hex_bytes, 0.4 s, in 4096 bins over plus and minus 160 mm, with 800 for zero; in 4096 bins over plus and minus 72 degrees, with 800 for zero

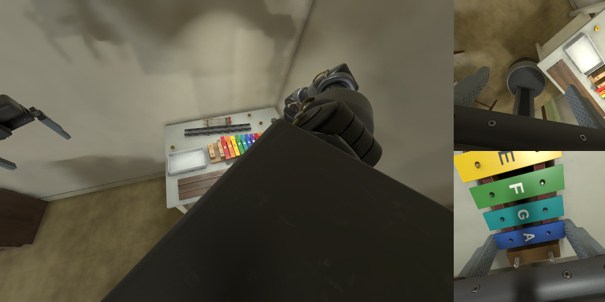R 350 763 609, 0 100 0, -24 1 97, 93. L -473 315 209, 0 100 0, 66 0 75, 110. Base. Head -49 57. Camera 819, 0 84 54, 100 0 0

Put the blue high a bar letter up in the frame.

7FB803813800800800082800800800800800800000800800800800800
